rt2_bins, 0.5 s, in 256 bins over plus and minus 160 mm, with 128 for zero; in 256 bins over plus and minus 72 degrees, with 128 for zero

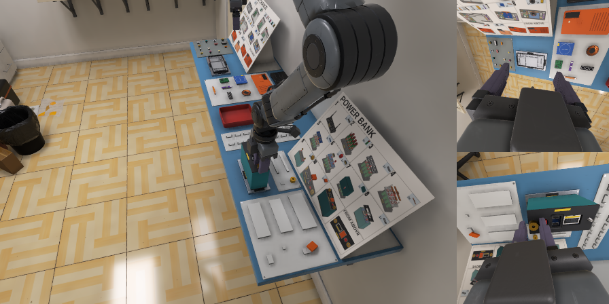R 47 -325 946, 0 0 -100, 18 98 0, 28. L 325 329 1114, 20 30 -93, -41 -84 -35, 94. Base. Camera -316 -783 1622, 32 60 -73, 88 -48 0

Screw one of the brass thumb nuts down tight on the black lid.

0 128 128 128 128 128 129 226 128 128 128 128 128 128 0 128 128 128
